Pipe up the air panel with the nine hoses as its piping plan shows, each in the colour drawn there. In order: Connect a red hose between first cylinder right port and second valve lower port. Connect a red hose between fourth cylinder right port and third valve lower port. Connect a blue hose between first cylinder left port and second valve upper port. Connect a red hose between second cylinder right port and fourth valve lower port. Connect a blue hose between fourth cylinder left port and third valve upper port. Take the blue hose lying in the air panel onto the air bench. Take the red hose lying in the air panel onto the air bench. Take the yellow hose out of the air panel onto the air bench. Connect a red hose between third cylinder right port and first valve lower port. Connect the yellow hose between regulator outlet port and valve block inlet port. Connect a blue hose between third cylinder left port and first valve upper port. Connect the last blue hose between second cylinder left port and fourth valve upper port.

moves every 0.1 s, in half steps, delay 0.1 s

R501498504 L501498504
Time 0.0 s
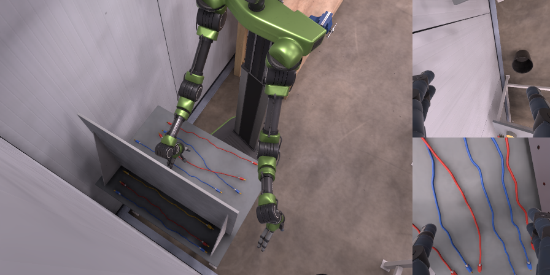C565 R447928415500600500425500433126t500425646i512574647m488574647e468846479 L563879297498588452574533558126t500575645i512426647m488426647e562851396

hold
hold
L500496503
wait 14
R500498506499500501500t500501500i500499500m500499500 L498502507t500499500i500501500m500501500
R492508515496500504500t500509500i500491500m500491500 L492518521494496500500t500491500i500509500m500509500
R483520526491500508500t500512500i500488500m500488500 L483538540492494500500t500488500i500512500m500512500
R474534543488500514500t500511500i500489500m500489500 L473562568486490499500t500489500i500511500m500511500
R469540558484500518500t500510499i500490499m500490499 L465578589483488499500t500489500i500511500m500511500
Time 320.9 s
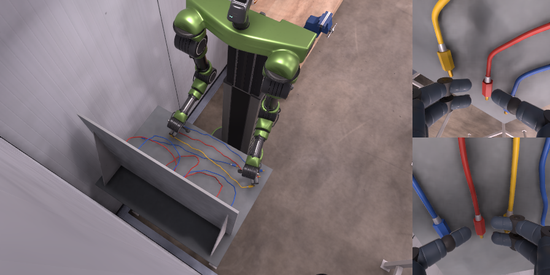C565 R436958474473596505450490414024t500479629i512520630m488520631e486873524 L559957394525596487500514599024t500521629i512480630m488480630e572874461

R501520502 L502524508507488501500
L502524504507494501500
L501520502
hold
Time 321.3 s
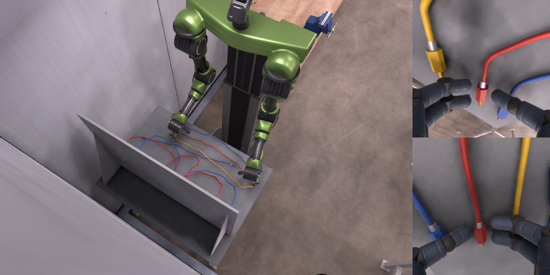C565 R436961474474596505451491413024t500479629i512520630m488520631e485873523 L560960395526596492492510599024t500521629i512480630m488480630e571875460

R500502500
Rt500499501
hold
hold
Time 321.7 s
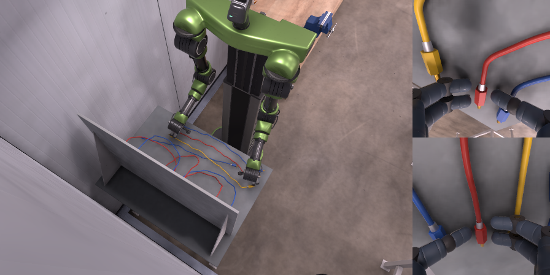C565 R436961474474596505451491413024t500480629i512520630m488520631e485873523 L560961396526596493492509599023t500521629i512480630m488480630e570875459

L499502498500502500500t500501501
R500504500t500504501i500495500m500494500 L499504498t500496501i500505500m500505500
R500508500 L500508500
R500510500i500495500 L500510500500500500500t500496501i500505500
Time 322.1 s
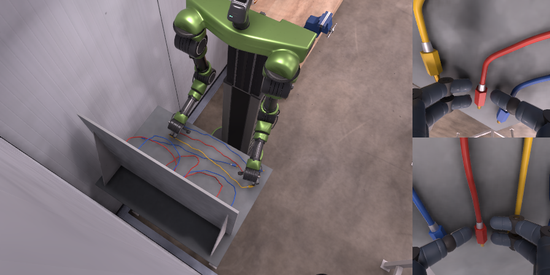C565 R436961474474596505451491413017t500483629i512517631m488516631e485873523 L560962396526596493493509599017t500517629i512483630m488483630e570875458

R499514498t500504501i500495500m500494500 L499512498t500496501i500505500m500505500
Rt500504501i500495500m500494499 L499514498t500497501i500505500m500505500
R498514496t500501501m500499499 Lt500497501m500505500
Rt500497502i500496501m500500499 L499512498t500503502i500504501m500499500
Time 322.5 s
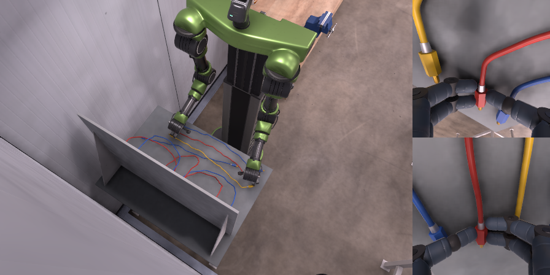C565 R436962474474596505451491413009t500487628i512513630m488513631e485873522 L559962396525597494493509599009t500513628i512487630m488487631e570875458

Rt500501500i500499500m500496498 Lt500494497i500504498m500506496
Lt500486491i500511494m500513492
R500508500 L499508498t500480485i500515491m500518489
R500506500 L500504500t500482487
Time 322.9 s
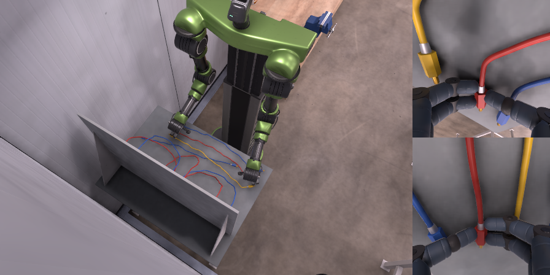C565 R436962474474596504451491413009t500487627i512512629m488512630e485873522 L560962396525597493493509599006t500512626i512488628m488488629e570875458

R500502500 L500500500i500514493
R499498498 L500496500t500484490m500516491
R499494498 L499492498499500498500
R500488500 L499486498497500499500
